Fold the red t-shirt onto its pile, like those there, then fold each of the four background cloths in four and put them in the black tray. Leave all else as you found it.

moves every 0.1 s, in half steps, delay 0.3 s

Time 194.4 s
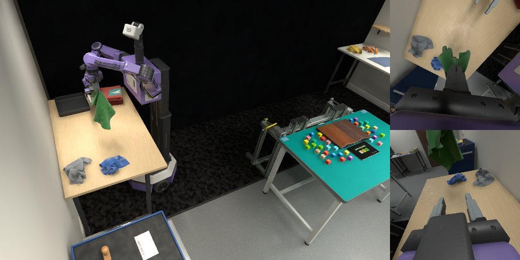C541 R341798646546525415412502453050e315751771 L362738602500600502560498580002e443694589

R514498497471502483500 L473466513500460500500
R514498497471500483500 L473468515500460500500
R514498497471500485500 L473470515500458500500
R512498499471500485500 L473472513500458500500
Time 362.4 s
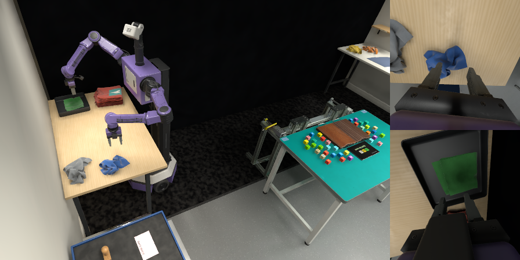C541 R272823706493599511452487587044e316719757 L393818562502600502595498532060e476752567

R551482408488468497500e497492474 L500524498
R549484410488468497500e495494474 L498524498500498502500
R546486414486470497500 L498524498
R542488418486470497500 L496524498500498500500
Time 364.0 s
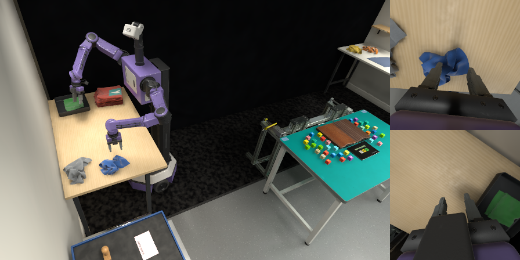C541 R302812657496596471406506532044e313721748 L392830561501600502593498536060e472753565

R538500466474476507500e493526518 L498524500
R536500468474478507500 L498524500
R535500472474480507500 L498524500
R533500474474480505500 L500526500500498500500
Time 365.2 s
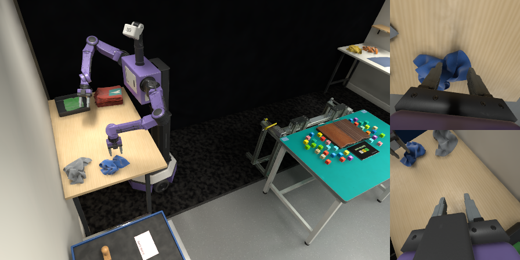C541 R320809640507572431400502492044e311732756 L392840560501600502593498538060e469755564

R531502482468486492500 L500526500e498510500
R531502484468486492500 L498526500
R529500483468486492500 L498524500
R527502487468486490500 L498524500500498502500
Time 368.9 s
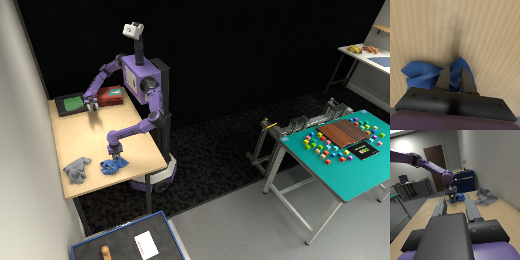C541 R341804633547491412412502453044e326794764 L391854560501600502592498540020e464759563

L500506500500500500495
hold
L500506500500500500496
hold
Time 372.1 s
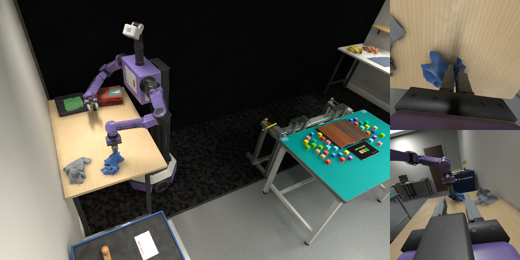C541 R341804633547491412412502453044e326794764 L391828560500600502592499540011e473752565

L487390515
L483390517500496498500
L479392521e476482491
L477394525502496500500e470476493
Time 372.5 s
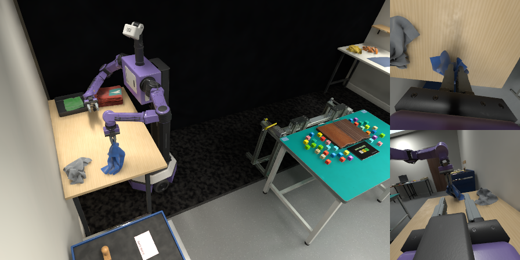C541 R341804633547491412412502453044e326794764 L389808562500600501592499540011e474749566

L477396529502496500500e466470492
L474394531e460466492
L472394533500496498500
L472396533
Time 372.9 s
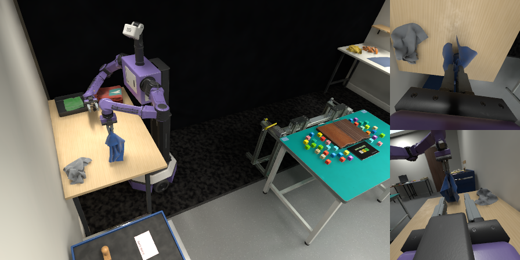C541 R341804633547491412412502453044e326794764 L386788566501600502591499542011e469744565

L472400533
L472400533
L472402533
L468402534
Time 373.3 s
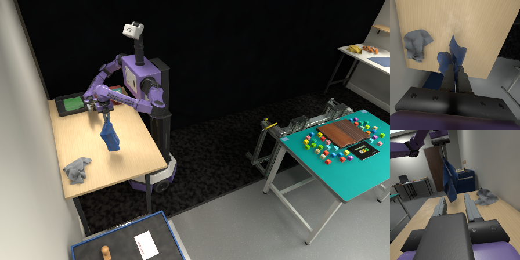C541 R341804633547491412412502453044e326794764 L381769571501600502590498544011e461737564

L464404538
L462406544
L464406546
L462406548
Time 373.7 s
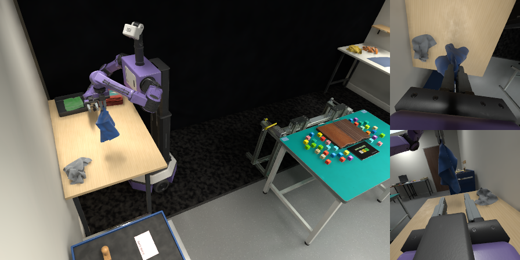C541 R341804633547491412412502453044e326794764 L376750577501600502590498544011e452726566

L461406550e454420548
L459410552e457414560
L457414554e461414568
L459420552500498502500e461426568
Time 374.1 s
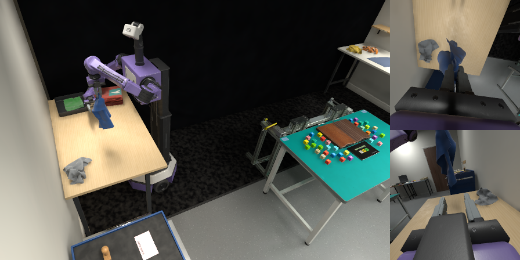C541 R341804633547491412412502453044e326794764 L370732586502600502590498544011e443714572

L462430548
L470444539
L477460529
L487478515
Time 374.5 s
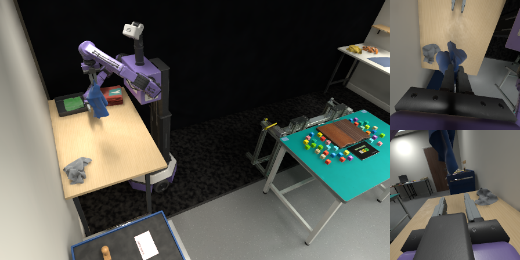C541 R341804633547491412412502453044e326794764 L362716595501600502590498545011e436700584

hold
hold
hold
L500506500
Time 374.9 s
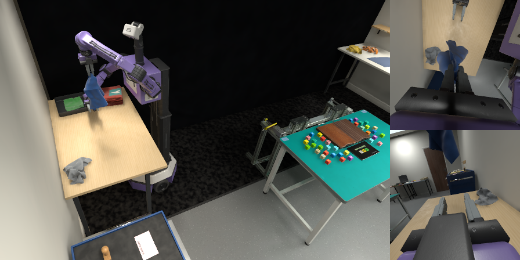C541 R341804633547491412412502453044e326794764 L359708600501600502589498545011e432696590

hold
hold
hold
hold
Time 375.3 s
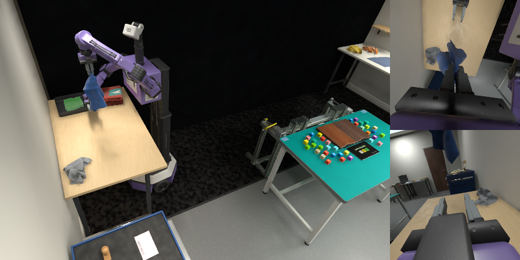C541 R341804633547491412412502453044e326794764 L359708600501600502589498545011e432696590

hold
hold
hold
hold
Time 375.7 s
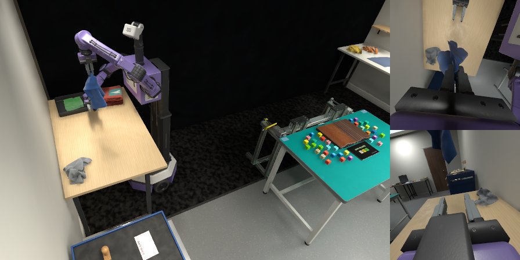C541 R341804633547491412412502453044e326794764 L358708600501600502589498545011e432696590

hold
hold
hold
hold
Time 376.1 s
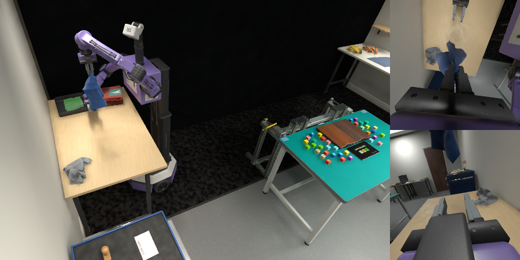C541 R341804633547491412412502453044e326794764 L358708600501600502589498545011e432696590

hold
hold
hold
hold
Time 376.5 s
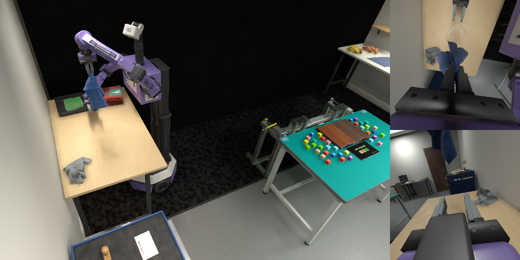C541 R341804633547491412412502453044e326794764 L359708600501600502589498545011e432696590

hold
hold
hold
hold
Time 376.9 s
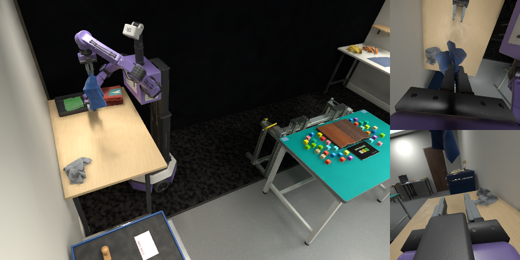C541 R341804633547491412412502453044e326794764 L359708600501600502589498545011e432696590

hold
hold
hold
hold
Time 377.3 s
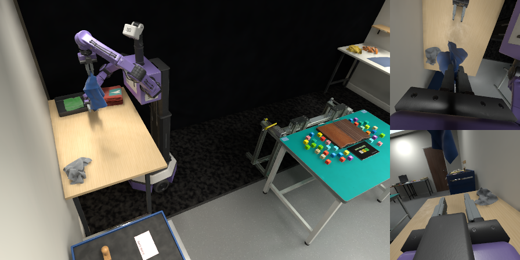C541 R341804633547491412412502453044e326794764 L358708600501600502589498545011e432696590

hold
hold
hold
hold
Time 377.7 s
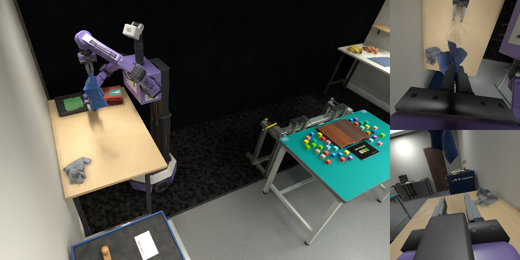C541 R341804633547491412412502453044e326794764 L358708600501600502589498545011e432696590

hold
hold
hold
hold
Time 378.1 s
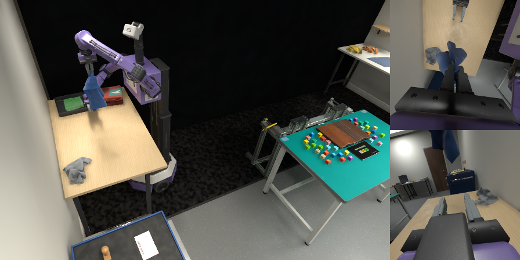C541 R341804633547491412412502453044e326794764 L358708600501600502589498545011e432696590

hold
hold
hold
hold
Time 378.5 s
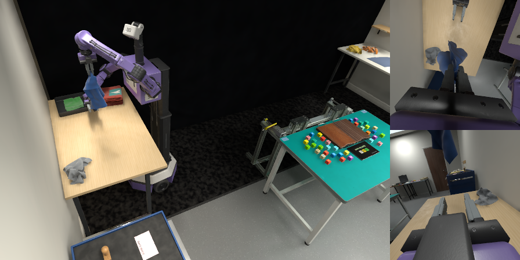C541 R341804633547491412412502453044e326794764 L358708600501600502589498545011e432696590

hold
hold
hold
hold
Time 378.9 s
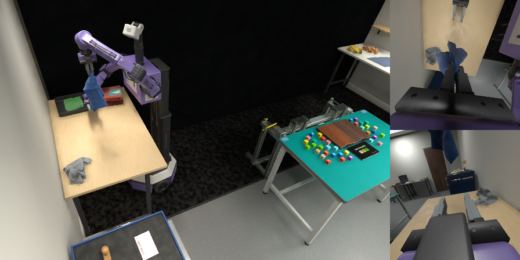C541 R341804633547491412412502453044e326794764 L358708600501600502589498545011e432696590

R500506498 L502508500500496500500
R502504496498500498500 L502508502500490500500
R504504492494500498500 L502510502500484500500e506496504
R504504492492502496500 L500510504500478500500
R504506490492502496500 L500512506500474500500
R506504490492502496500 L500512506500470500500
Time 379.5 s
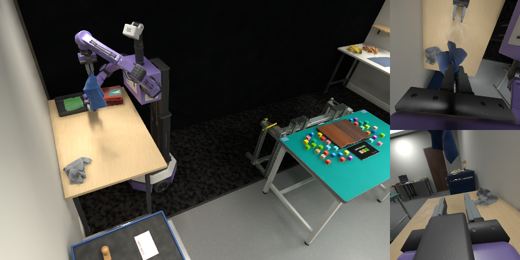C541 R341804632547490412412502453044e327795763 L359709600501600502588498548011e432696590

R507504488490502496500 L500512506500468500500
R507504486490502496500 L500512506500466500500
R507504486490502496500 L500512506500466500500
R507504486490502496500 L500514506500466500500
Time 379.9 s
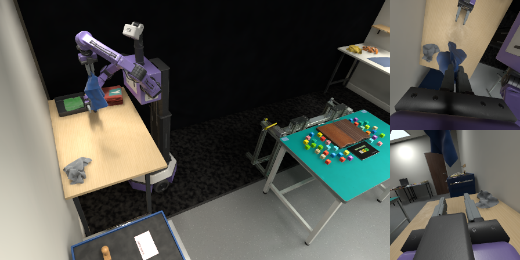C541 R342804631546485412412502453044e329798761 L359710601501600502579498561011e432696589

R507504488490502496500 L500514506500466500500
R507504488490502496500 L500512508500466500500
R507504488490502496500 L500512508500466500500
R509502486490500496500 L500512508500468500500
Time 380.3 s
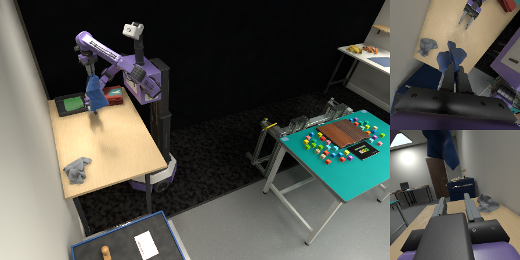C541 R343803628544478413411501454044e331802758 L359711602500600502564498577011e432697588

R509504486490500496500 L500512506500468500500
R509504488490502496500 L500512506500468500500
R507506488490502496500 L498512506500466500500e502498502
R507506488490502496500 L498512506500466500500e504496502
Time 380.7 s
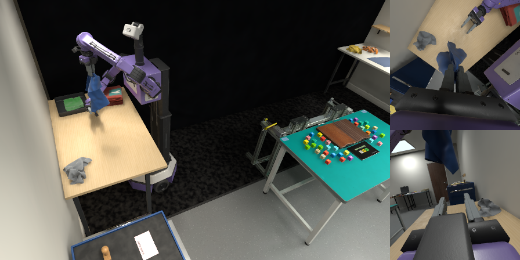C541 R344803626543472414411501455044e334805755 L359712604500600502547498588011e431698587

R507504486490502494500 L498512508500466500500
R507504486490502494500 L498512508500466500500
R507504486492502496500 L500514506500466500500
R507504488492502496500 L500514504500466500500
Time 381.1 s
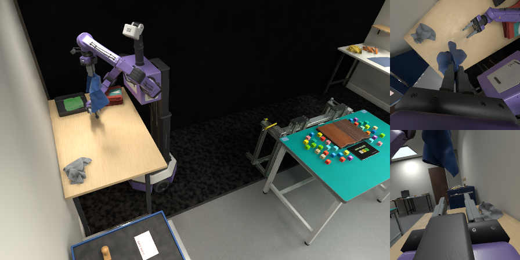C541 R346802624542466416410501455044e337809752 L359713605499600502528498596011e431698587

R507504488490502496500 L500514504500468500500
R506506490490502496500 L500512506500468500500
R505506488490502496500 L500512506500468500500
R505506488490502496500 L500512506500466500500
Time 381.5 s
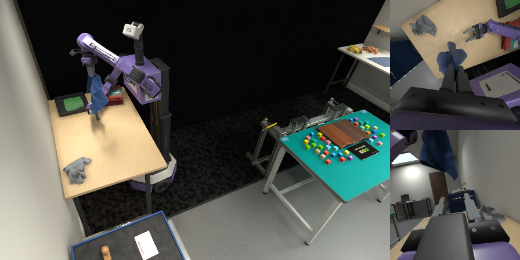C541 R347802622539460417410501456044e340811749 L359715606499600502507498600011e431699586

R505504486490502494500 L498512506500466500500
R507504488490500494500e505508480 L498512506500466500500
R507504488492500496500 L500512506500470500495
R506502490492502496500 L500512506500474500495
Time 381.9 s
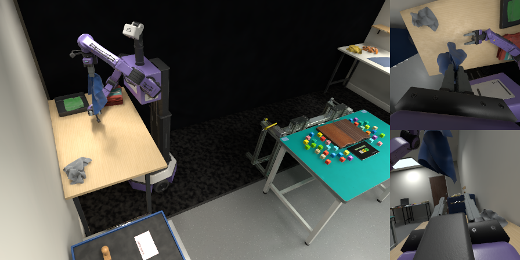C541 R347802620537454420410501457044e343814745 L360716608499600501487498599009e430700586

R504504492 L500512504500478500500
R504506494496502498500 L500510502500484500500
R502506496 L502508502500490500500
hold
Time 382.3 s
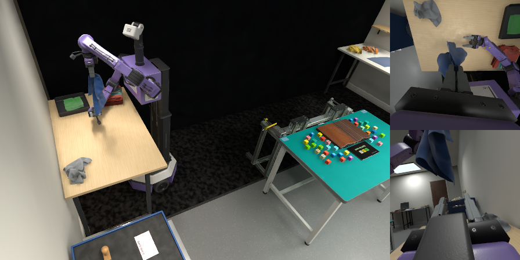C541 R348801618535448422409502458044e344815742 L359717609498600501469498595008e429701585

L500506500
hold
hold
hold
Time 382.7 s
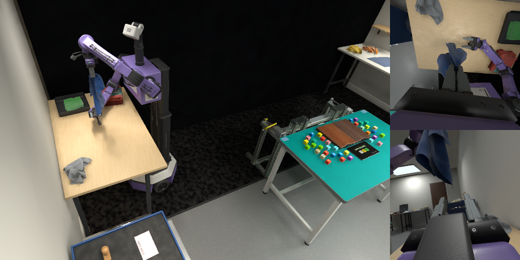C541 R349801617535447422409502458044e344815742 L360717609498600501464498593008e429701585

hold
hold
hold
hold
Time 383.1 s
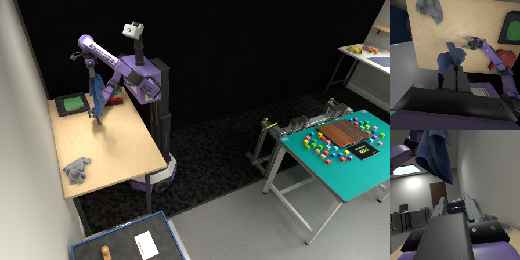C541 R349801617535447422409502458044e344815742 L359717609498600501464498593008e429701585

hold
hold
hold
hold
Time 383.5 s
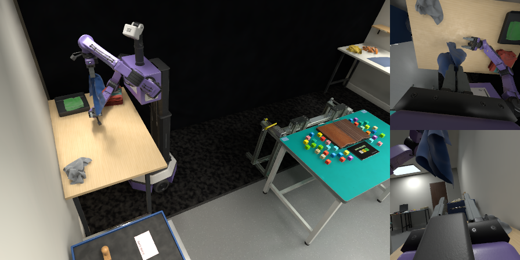C541 R349801617535447422409502458044e344815742 L359717609498600501464498593008e429701585

hold
hold
hold
hold
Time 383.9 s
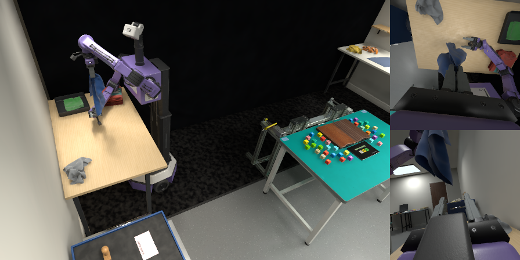C541 R349801617535447422409502458044e344815742 L360717609498600501464498593008e429701585

hold
hold
hold
hold
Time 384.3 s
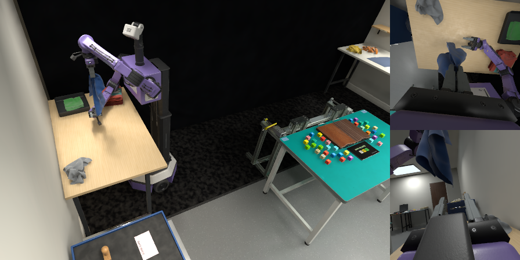C541 R349801617535447422409502458044e344815742 L360717609498600501464498593008e429701585

hold
R508500490500498500500
R515492479
R524484465502498500500
R528476455
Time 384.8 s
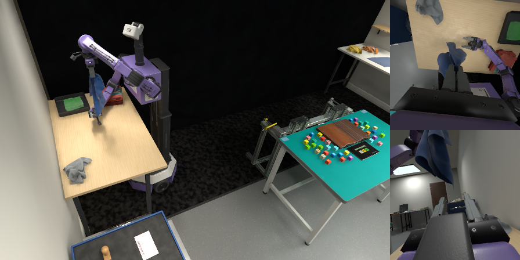C541 R349801617535447423409502458044e344815741 L359717609498600501464498593008e429701585

R533472450502498502500
R535470448502496502500
R533470448
R530470451
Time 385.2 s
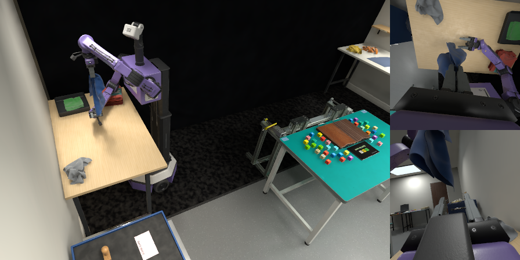C541 R354796610536448423410502457044e344816736 L360717609498600501464498593008e429701585

R526476457502498500500
R520480467
R511490481
hold
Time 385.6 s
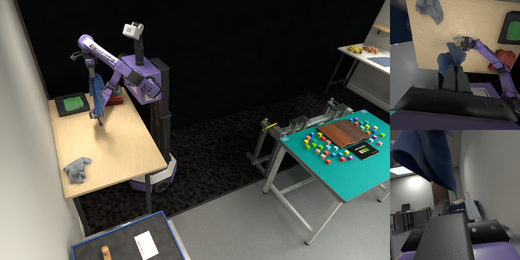C541 R359790601538448423410501455044e343815728 L359717609498600501464498593008e429701585

R502504498500500500500
hold
hold
R500506500500500500460
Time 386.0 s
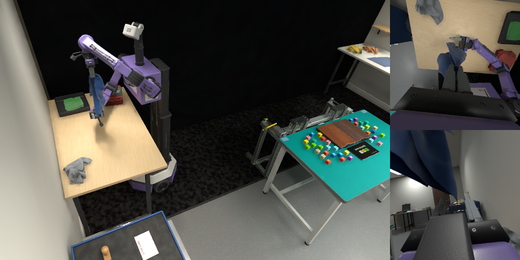C541 R360788598538449423411502455044e343814726 L359717609498600501464498593008e429701585

R500506500500500500460
R500506500500500500462
hold
hold
hold
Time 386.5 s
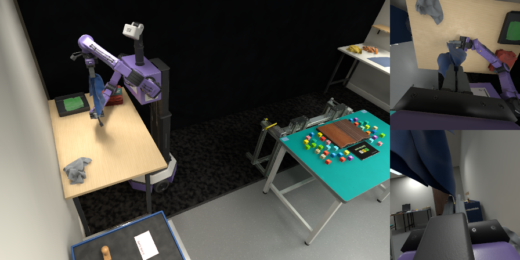C541 R360788598538449423411502455002e343814726 L360717609498600501464498593008e429701585

hold
hold
hold
hold
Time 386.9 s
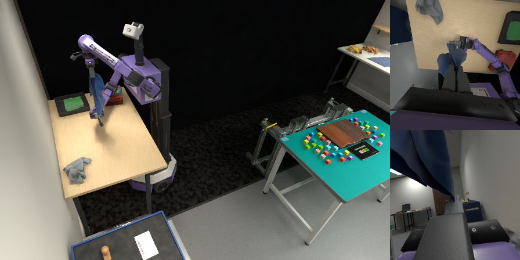C541 R360788598538449423411502455002e343814726 L360717609498600501464498593008e429701585

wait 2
R498500504504500502500 L502508494
R496496510510500504500 L505508488500502502500
R491490516518500509500 L507512480
R489484521523498511500 L509516474500504502500
